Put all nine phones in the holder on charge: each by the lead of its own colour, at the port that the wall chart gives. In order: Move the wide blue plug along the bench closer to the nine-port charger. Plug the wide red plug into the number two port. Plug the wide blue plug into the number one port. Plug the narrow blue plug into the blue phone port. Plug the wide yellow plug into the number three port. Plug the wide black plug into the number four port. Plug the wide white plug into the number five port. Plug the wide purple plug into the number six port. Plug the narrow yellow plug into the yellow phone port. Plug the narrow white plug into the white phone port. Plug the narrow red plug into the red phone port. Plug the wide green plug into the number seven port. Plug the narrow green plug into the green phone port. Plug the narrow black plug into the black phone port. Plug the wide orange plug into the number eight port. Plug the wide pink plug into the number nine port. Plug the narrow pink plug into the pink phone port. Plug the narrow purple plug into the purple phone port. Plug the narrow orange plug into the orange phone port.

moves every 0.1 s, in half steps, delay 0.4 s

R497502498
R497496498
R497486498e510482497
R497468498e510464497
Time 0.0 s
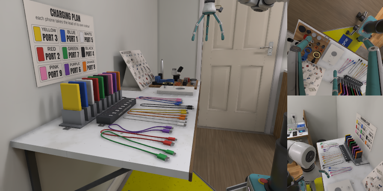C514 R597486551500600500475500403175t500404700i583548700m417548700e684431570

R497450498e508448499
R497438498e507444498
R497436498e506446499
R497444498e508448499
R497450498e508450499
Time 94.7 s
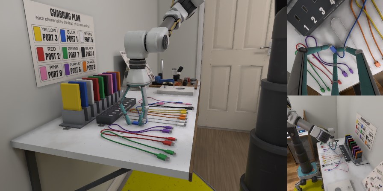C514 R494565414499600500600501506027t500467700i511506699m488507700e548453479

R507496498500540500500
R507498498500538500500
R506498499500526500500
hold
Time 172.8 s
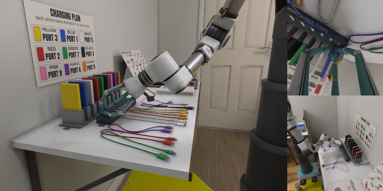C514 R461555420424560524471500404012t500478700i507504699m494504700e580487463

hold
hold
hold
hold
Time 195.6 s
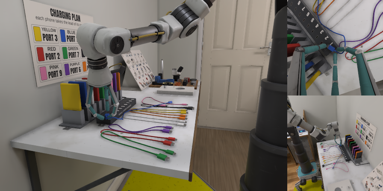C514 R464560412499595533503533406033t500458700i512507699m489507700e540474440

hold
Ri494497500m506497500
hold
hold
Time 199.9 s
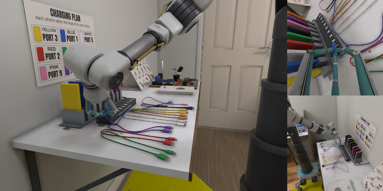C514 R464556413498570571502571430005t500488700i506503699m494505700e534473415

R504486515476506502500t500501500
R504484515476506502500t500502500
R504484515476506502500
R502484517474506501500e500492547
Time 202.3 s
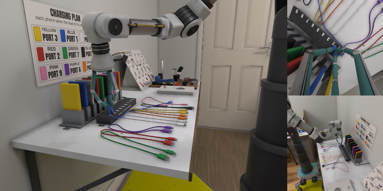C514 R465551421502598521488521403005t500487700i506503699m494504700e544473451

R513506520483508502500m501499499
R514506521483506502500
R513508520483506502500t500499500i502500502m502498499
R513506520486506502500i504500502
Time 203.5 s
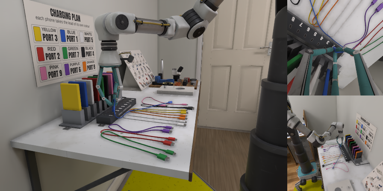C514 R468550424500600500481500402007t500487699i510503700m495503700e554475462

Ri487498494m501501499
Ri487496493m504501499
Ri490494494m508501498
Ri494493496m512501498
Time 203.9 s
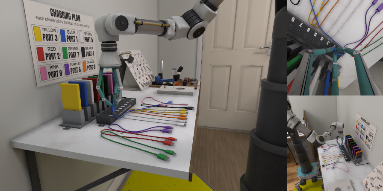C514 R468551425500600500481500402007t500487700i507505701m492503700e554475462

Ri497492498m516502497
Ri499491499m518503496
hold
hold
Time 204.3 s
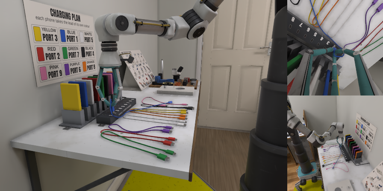C514 R468551424500600500481500402005t500486700i504504698m492502700e554475462

Ri499507501m489496502
hold
Rt500499501
R504502501m495495500
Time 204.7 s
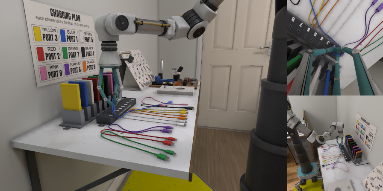C514 R468551425500600500481500402007t500487699i506495698m506508697e554475462

Rt500498502m497494500
Rt500498501m498493500
Rm501498500
Rt500498500m503503500
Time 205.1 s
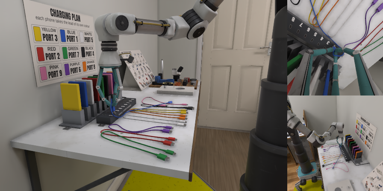C514 R468550424500600500481500402005t500487700i506502699m494504700e554475462

Rt500499498m506507499
Rt500500498m507509498
Rt500501499i500500501m506508499
Ri499500501m502502500
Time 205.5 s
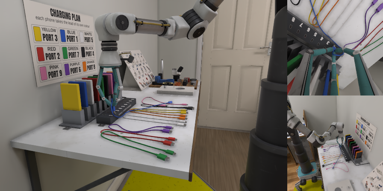C514 R468550424500600500481500402005t500486700i505503699m493501700e554475462

Rt500501501m498496500
Ri499502501m497494500
Ri500503502m498495500
Rt500500501i501504502m492501500
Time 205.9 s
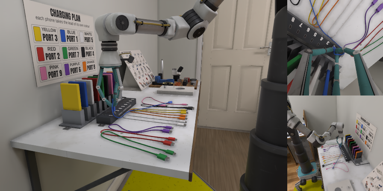C514 R468550424500600500481500402007t500486699i505502699m498510699e554475462

hold
Ri503503501
Ri505500500
Ri504498499
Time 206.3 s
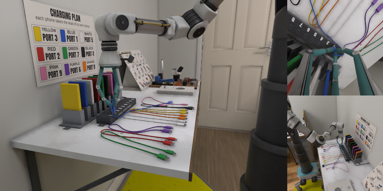C514 R468550424500600500481500402007t500487700i504505700m490506700e554475462

Rt500500499i500497499
Ri498498499
hold
hold
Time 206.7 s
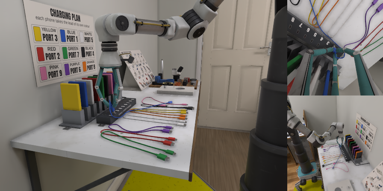C514 R469551424500600500481500402012t500487700i508504700m487508700e554475462

Ri499500500
hold
hold
hold
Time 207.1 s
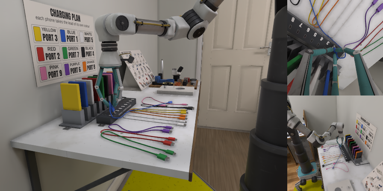C514 R468551424500600500481500402011t500487699i506503699m487508700e554475462

hold
hold
hold
hold
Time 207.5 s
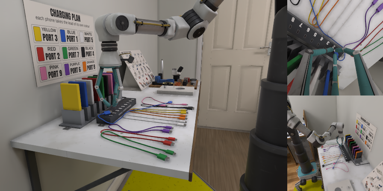C514 R468551424500600500481500402010t500487699i506503699m487508700e554475462

hold
hold
hold
hold
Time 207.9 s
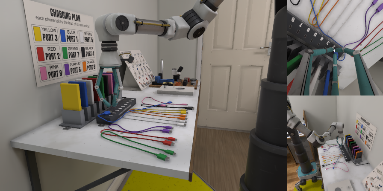C514 R468551424500600500481500402010t500487699i506503699m487508700e554475462

hold
R500498500500486500500
R498494496500472500500
R496494495500458500500
R498498493500454500500
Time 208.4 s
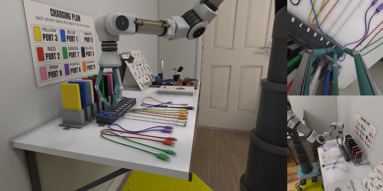C514 R468551424500600500481500402010t500487699i506503699m487508700e554475462

R496500495500452500500
R495500494500452500500
R495502494500452500500
R495502494500452500500
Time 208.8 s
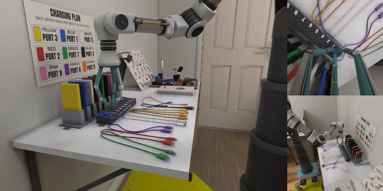C514 R468550423500600500501500400010t500487699i506503699m487508700e552473463

R498502493500452500500
R495502494500452500500
R495502494499452502500
R495502494499452502500
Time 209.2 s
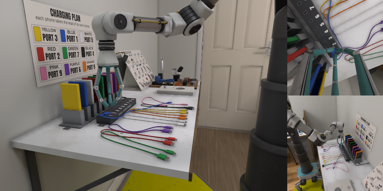C514 R466550422500600500530500405010t500487699i506503699m487508700e550470463

R496502495500452500500
R496500495500456500500
R498500496500468500500
hold
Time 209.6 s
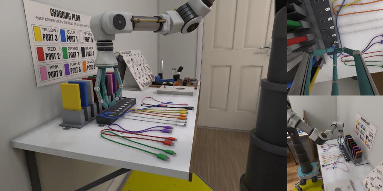C514 R465550421500600500556500417010t500487699i506503699m487508700e548468464

hold
hold
hold
Rt500485500i504502500m504498500
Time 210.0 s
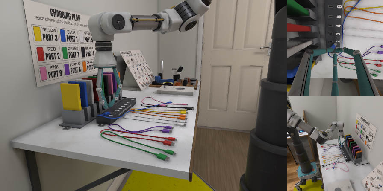C514 R464550420500600500572500431010t500487699i506503699m487508700e546466464

hold
Rt500489500i503502500
hold
hold
hold
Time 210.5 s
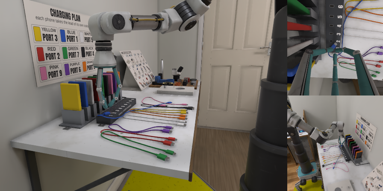C514 R464550420500600500572500431019t500474699i509505699m490506700e546466464

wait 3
R503514500500514500500
R503526500500526500500
R503534500500528500500
R503530500500522500500
R501524498
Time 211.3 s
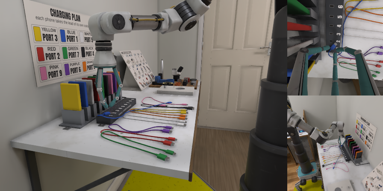C514 R464551420500600500569500428021t500472699i509505699m491505700e546466464

R502518501
R502516501
R503516502
hold
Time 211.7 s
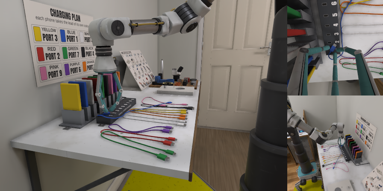C514 R464556420500600500560500420021t500472699i509505699m491505700e546469461

R502506501499500502500
R503502500
hold
hold
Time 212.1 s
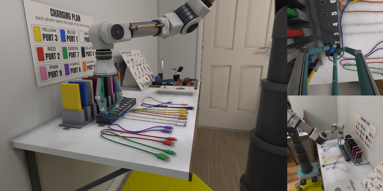C514 R464558420500600500560500420021t500472699i509505699m491505700e546469460

Rt500509500
hold
Rt500506500
Rt500503500
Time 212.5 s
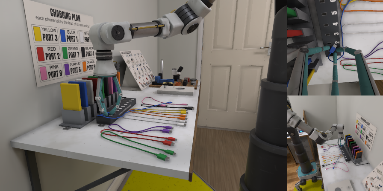C514 R464558420500600500560500420020t500472699i509505699m491505699e547470461

Rt500504500m499500500
Ri500499500m499499500
Rt500505499i500498500
Rm499497500
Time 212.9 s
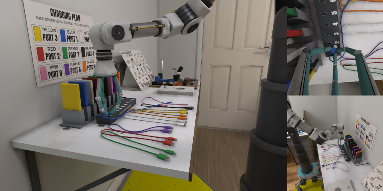C514 R464558420500600500560500420016t500479700i509506699m491506699e547470461

Rt500505498i500496500m500497500
hold
hold
R503502502500484500500
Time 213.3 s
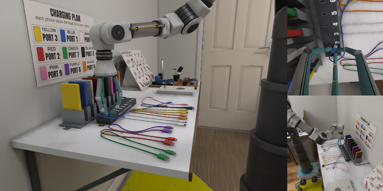C514 R464558420500600500560500420015t500480700i510506700m490506700e547470461

R504502501500468500500
R504502501500454500500
R504502501500452500500
R506502502500452500500t500499500i500500499m501500499
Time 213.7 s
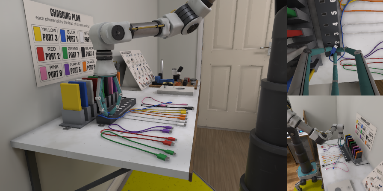C514 R464558420500600500564500423015t500480699i509506700m490506700e547469461

R507502500500452500500i501499499
R506500499500450500500m501499499
R504500498500450500500t500502500
R504500498500450500500t500504500m500498500
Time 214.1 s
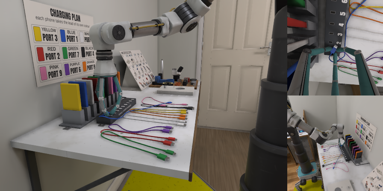C514 R465558420500600500583500444016t500479700i509506699m491506699e546467462

R506500499500452500500t500505500i499498501m500498501
R507500500499452502500t500506499m499498501
R504502501499452502500i498498501m499497501
R503502502500452500500
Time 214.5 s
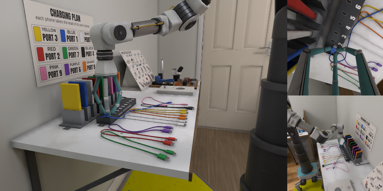C514 R465558419500600500594500467016t500479700i510506699m491506699e545465464

R504502501500452500500t500505498i498496499m500496499
R504502501500452500500t500504497i500495498m502497498
R504502501500450500500
R503502500500450500500
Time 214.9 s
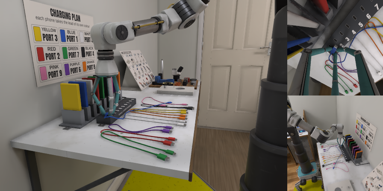C514 R465558419500600500600500499015t500480700i508507701m489505701e544463465

R503502500500452500500t500500501i501500500m500501500
R503500500500452500500t500501502
R504500501500454500500t500502502
R503500500498468499500t500504502
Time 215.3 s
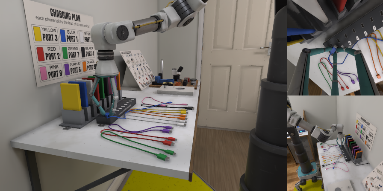C514 R466558419500600500596500528015t500480698i509505699m491505699e543461466

R504502501498484499500t500504500
Rt500504498i500498500m501499500
R504504501
R504504501500500500500
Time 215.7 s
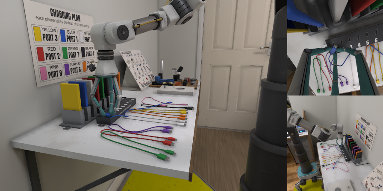C514 R466558419500600500586500550016t500480702i510506700m490507700e541459467

R503502500
hold
Rt500499499i499499499m500498499
Ri499498499m499496499
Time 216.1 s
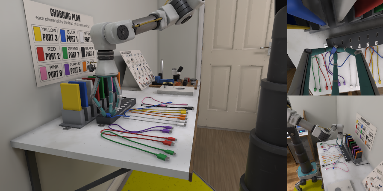C514 R466558419500600500586500551016t500481700i510507700m491507700e541459467

R502502501t500499498i498497499m499495499
Ri499496500
Rt500503499m500498500
Rt500506501m502500501
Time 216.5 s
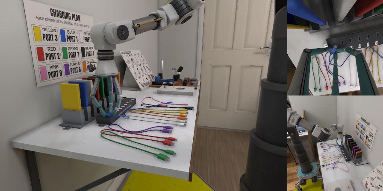C514 R466558419500600500586500551016t500479699i509506699m490505699e541459467

hold
hold
Rt500502499i501501500m501502499
Rt500486499i502502499m501502498
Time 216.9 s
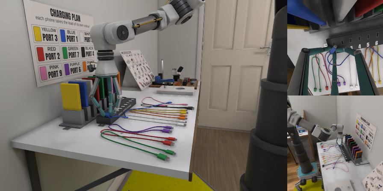C514 R466558419500600500586500551015t500478699i508505699m490504700e541459467

Rt500487499m501502498
Rt500485499m500500499
Rt500496500i499499500m499499501
Rt500503500
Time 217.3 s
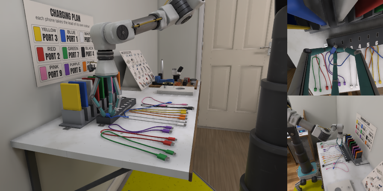C514 R466558419500600500586500551018t500476700i510506699m491506699e541459467

Rt500507501
Rt500506501
Rm500499501
Rt500504500
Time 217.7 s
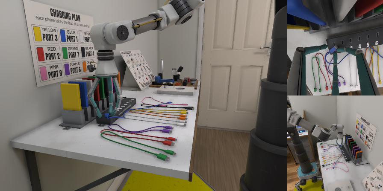C514 R466558419500600500586500551024t500466699i510506699m491506699e541459467

Rt500504499
hold
Rt500499500m500501499
Rt500498500
